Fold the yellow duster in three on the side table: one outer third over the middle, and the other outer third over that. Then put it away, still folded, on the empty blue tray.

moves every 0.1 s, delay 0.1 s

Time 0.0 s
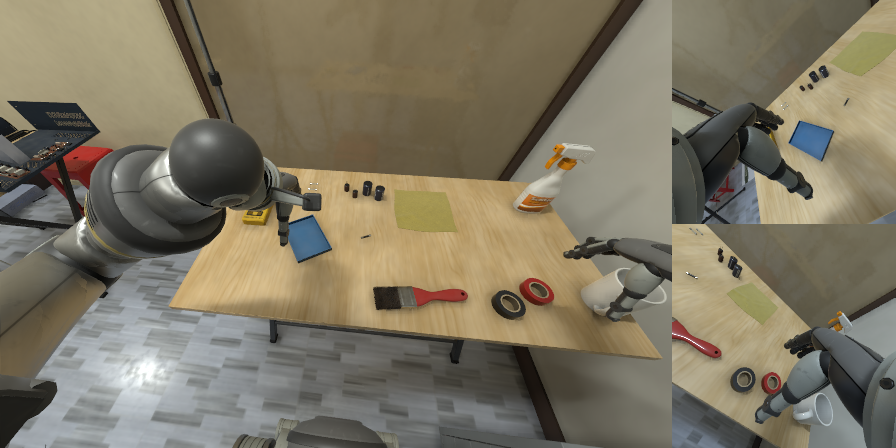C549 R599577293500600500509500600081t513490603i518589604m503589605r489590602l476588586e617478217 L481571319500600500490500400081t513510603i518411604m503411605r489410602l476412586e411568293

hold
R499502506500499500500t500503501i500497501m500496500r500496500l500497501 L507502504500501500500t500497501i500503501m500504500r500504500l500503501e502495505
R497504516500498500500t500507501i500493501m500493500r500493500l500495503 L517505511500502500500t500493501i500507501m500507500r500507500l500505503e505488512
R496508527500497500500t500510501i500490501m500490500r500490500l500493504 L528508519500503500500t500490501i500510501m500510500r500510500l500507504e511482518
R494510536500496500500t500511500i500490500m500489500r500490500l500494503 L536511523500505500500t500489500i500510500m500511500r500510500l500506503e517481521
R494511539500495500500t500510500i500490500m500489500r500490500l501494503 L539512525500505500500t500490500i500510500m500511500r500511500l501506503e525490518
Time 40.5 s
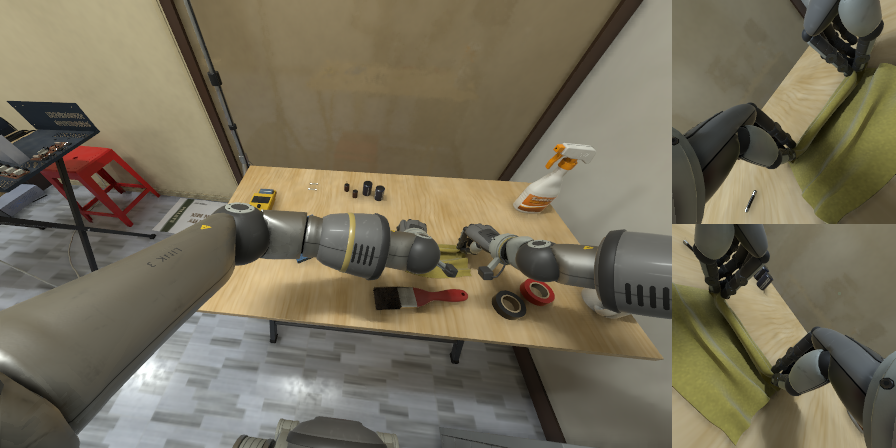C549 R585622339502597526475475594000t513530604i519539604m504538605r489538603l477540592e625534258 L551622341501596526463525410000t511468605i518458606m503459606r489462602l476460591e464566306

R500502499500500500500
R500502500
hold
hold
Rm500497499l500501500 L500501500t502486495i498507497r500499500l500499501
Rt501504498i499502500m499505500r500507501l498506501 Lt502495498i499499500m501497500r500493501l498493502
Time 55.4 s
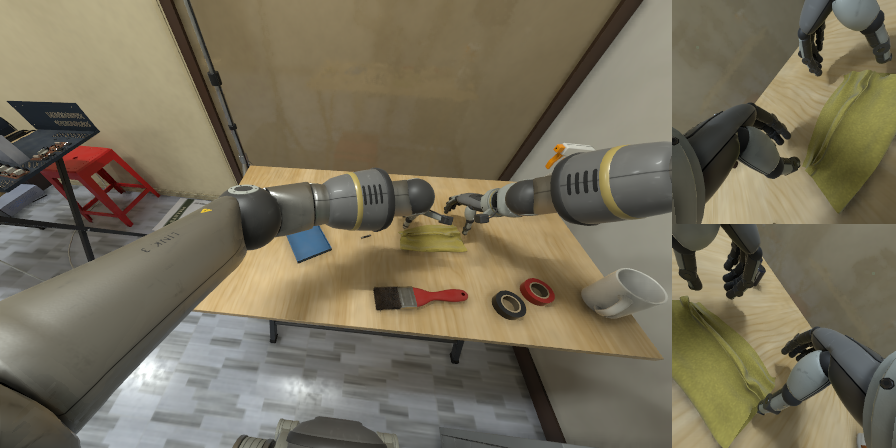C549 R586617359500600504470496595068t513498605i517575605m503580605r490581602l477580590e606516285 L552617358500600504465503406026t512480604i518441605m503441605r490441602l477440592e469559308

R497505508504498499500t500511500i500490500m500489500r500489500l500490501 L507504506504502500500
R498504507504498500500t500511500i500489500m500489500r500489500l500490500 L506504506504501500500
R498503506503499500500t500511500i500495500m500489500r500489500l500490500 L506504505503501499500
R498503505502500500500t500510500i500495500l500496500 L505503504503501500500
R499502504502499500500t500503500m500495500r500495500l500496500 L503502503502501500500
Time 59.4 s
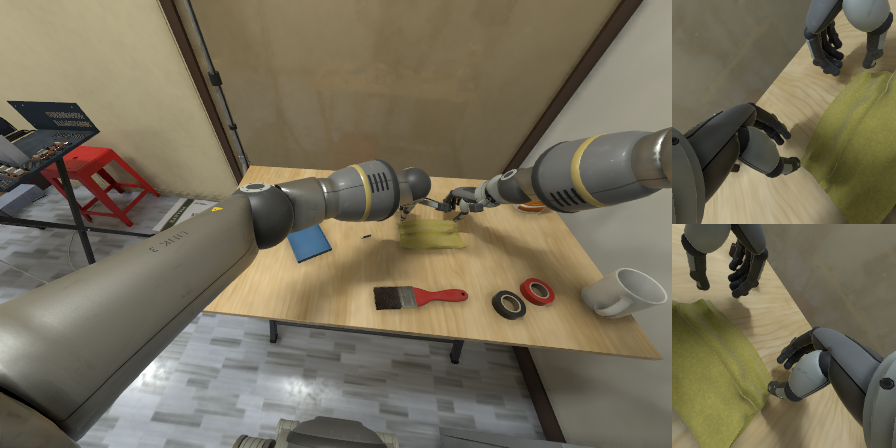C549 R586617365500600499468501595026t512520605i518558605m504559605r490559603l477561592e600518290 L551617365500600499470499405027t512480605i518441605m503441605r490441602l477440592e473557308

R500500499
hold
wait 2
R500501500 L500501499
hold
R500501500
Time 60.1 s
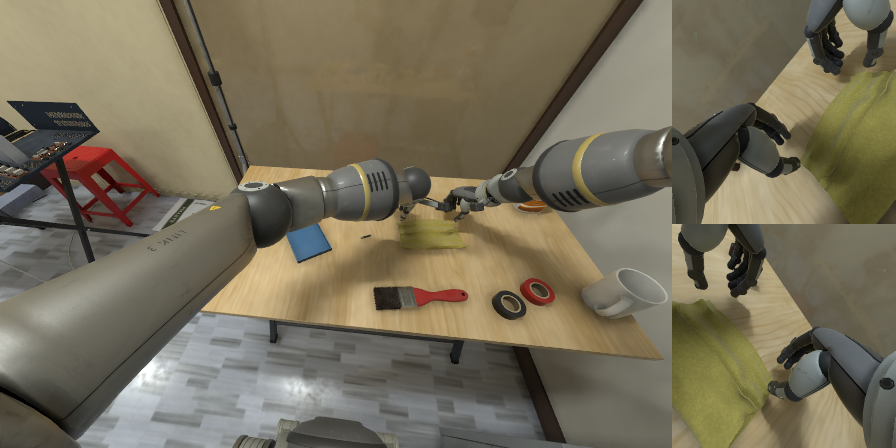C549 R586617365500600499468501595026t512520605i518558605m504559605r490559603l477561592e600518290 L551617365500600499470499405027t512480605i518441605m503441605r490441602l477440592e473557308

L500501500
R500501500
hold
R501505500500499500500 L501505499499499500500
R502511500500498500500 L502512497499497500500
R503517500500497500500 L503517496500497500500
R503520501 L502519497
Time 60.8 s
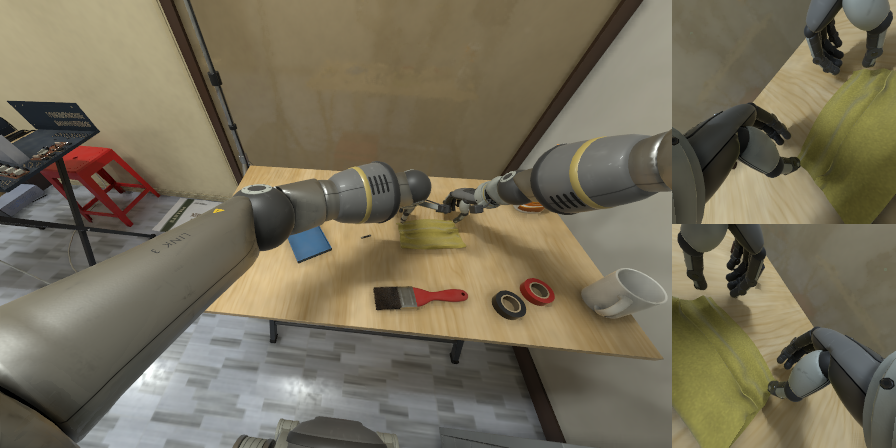C549 R586621365500600499466502594026t512520605i518558605m504559605r490559603l477561592e600523290 L551621364500600498472498404027t512480605i518441605m503441605r490441602l477440592e476560306

R502518500 L501517498500499500500
R500513500 L500513499
R500507500 L500508500
Rt500501500
Lt501500500
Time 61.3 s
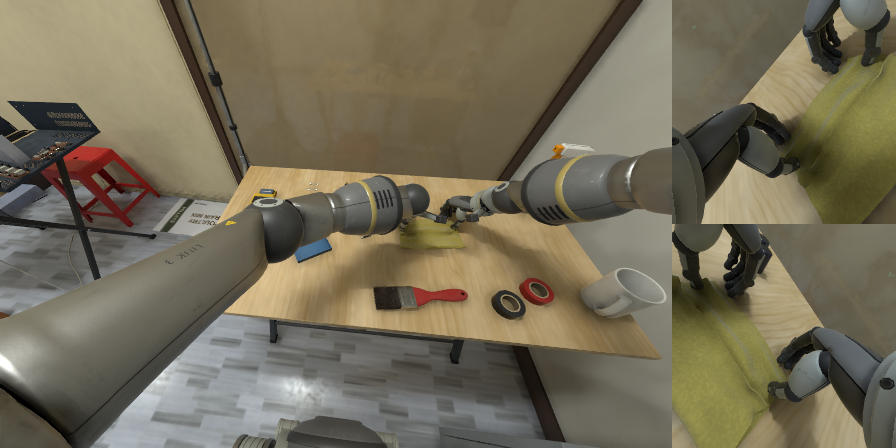C549 R587626366500600499465501594027t512519604i518558605m504558605r490559603l477561592e600528291 L552626364500600499473499404026t512480604i518441605m503441605r490441602l477440592e478562305

Rt501501500
hold
Rt501504500i500498500m500497500r500496500l500496500 Lt501497500i500504500m500503500r500503500l500503500
R500507499t501505500i500496500m500495500r500494500l500495500 L500506501t501496500i500505500m500505500r500504500l500505500
Rr500494500l500495500 L501505501r500505500l500505500
R499508499t501500500i500496500m500495500r500494500l500495500 L501506500t501495500i500506500m500505500r500505500l500505500
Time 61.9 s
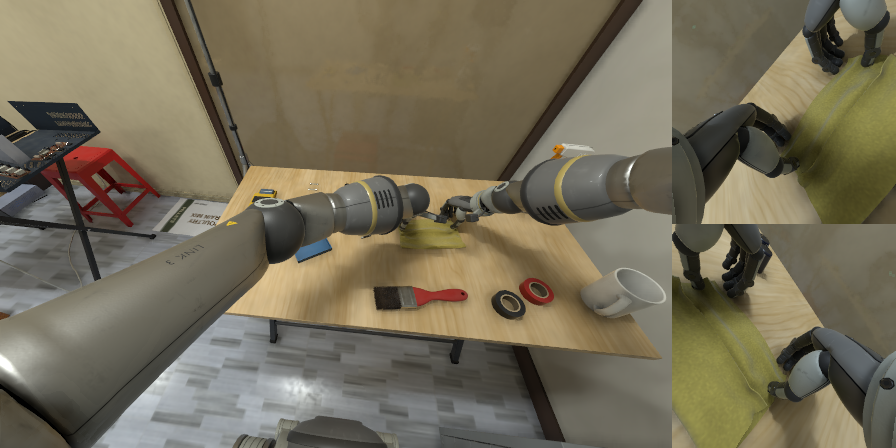C549 R587626366501600499465501594023t512520605i518556605m504554605r490554603l477556592e600528291 L552626364500600499474499404022t512478604i518443606m503445605r490445602l477444592e478562305

Ri500496500m500495500r500494500l500495500 L501506500i500506500m500505500r500505500l500505500
R498508499i500496500m500495500r500494499l500495500 L501506500t501496500i500506500m500505500r500505500l500505500
Rt501501500i500496500m500495500r500494499l500495500 Lt501495500i500508499m500505500r500505500l500505500
R498508498i500496500m500495500r500494500l500495500 L501506499i500508499m500505500r500505500l500505500
R498508498499499500500i500495500m500495500l500495500 Lt500495500i500509499m500505500r500505500l500505500
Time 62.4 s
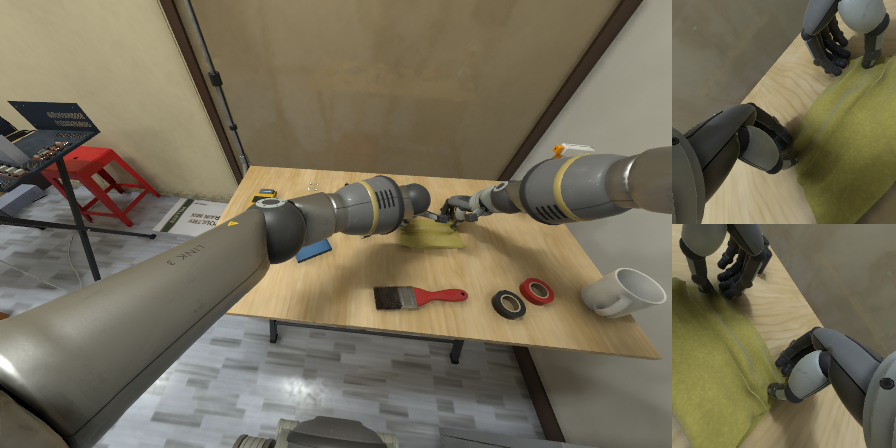C549 R586626367501600499466501594020t511517605i518551605m504547605r490545602l476549592e600528291 L553626364500600499474499404009t512473604i518450606m503453605r490453602l476452592e479562305

Ri500495500m500495500r500495500l500495500 L501506499t501495500i500507500m500505500r500505500l500506500
Ri500495500m500495500r500495500l501495500 Lt502495500i500506500m500505500r500505500l500506500
R500508497i500494500m500495500l501495500 Lt502500500i500506499m500505500r500505500l501505500
Ri500493500m500496500l501496500 Lt502497499i500503499m500501499r500505500
Ri500492499 Lt503491498i500505499m500502499
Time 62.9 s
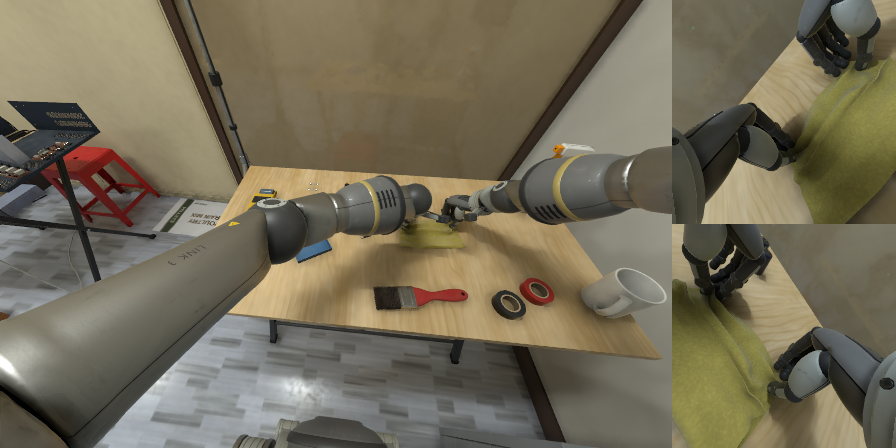C549 R586626367501600500465500594012t512519605i517547606m504540606r489539603l477542592e600528291 L553626364500600499473499404000t511471605i518458605m503459606r490459602l477459592e479562305

Rt500504500i500493498 Lt503485496i499506498m500503498
Rt501510499m500499499 Lt503483495i499507497
Rt502514497i500496498m500498498 Lm501505498
Rt502517496i499494497m500496498 Lt503485495
hold
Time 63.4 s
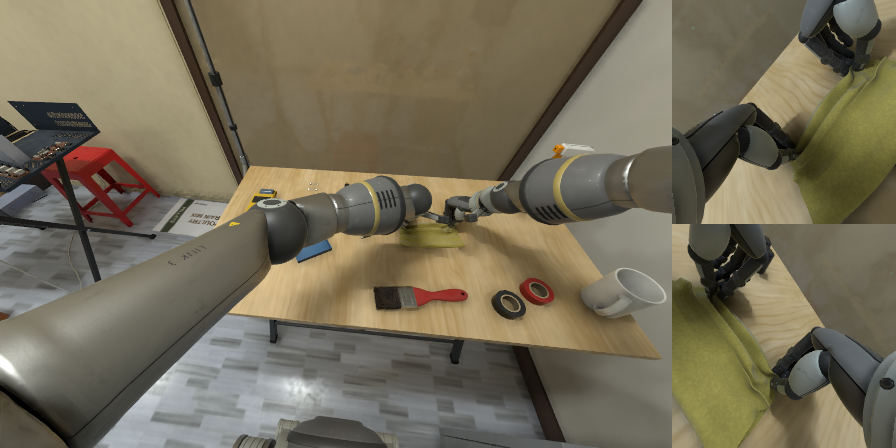C549 R586626366501600499465502594000t512526604i518539604m503537604r489538602l477540592e600527291 L553626364500600499473499404000t511469604i518459605m503458606r490462602l477460592e479562305

hold
R500499498501500500500 L499498500502500501500
R500492496503500501500i500494498 L499491498504500501500
R501483493507500501500 L500482494506500500500e487493507
R500478488510500500500t502512496 L501478488509500500500e486492506
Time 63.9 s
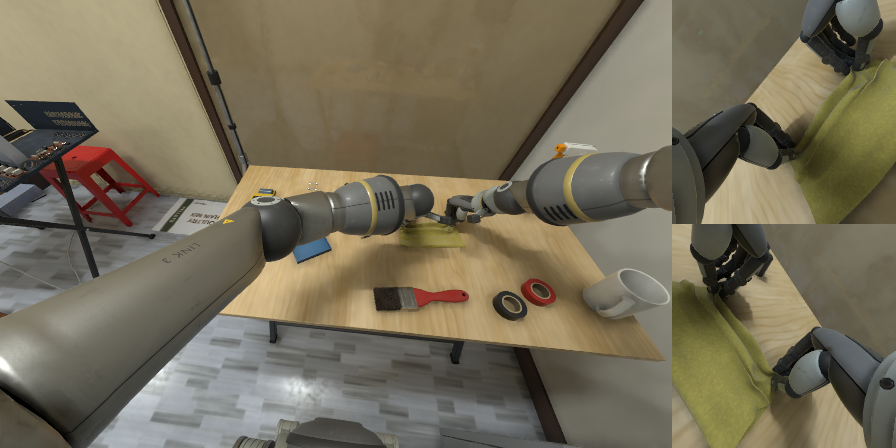C550 R586622363500600504465497594000t513528604i518540605m503537605r489538602l477540592e604523287 L553621362499600504473504404000t511469605i518459605m504458606r490462602l477460592e475560306

R501484483510500500500i499492497 L500484483510500500500e487497503
R501493479510500501500 L500494479509500500500
R501503477510500501500 L500503479509500501500
R501509478509500501500t501513496 L501510479509500501500e496521491
R501513484506500501500 L501514484507500500500e498526487
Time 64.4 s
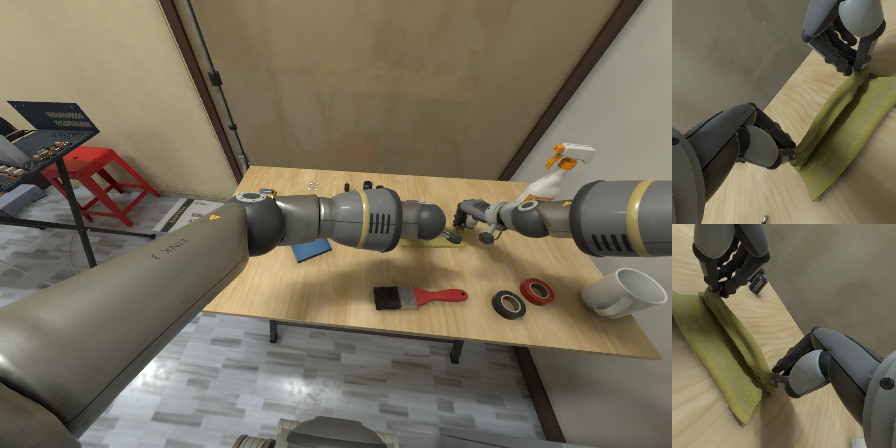C549 R586618355500598522465480591000t513528604i517540605m503537605r489538602l477540592e616525274 L553618354498598522473521406000t511469604i518458605m504458606r490462602l477460592e470561307

R501513491503500500500 L500514491e499521488
R500508496 L500508496501500500500e500511493
R500504498 L500504498
hold
hold
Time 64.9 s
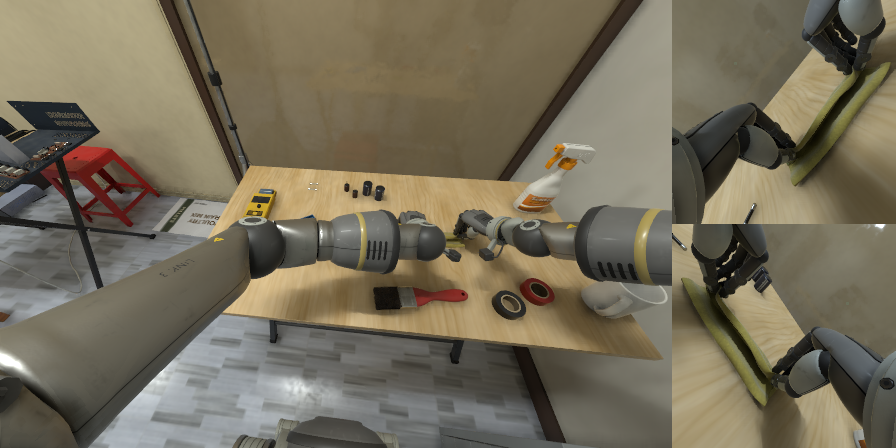C549 R587622351500597526465475590000t513528604i517540605m503537605r489538602l477540592e621532267 L553622350499596527473525407000t511469604i518458605m504458606r490462602l477460592e470570303

hold
hold
R499502500
hold
R499501500
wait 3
R501501499 L499501499
R503501498 L498501498
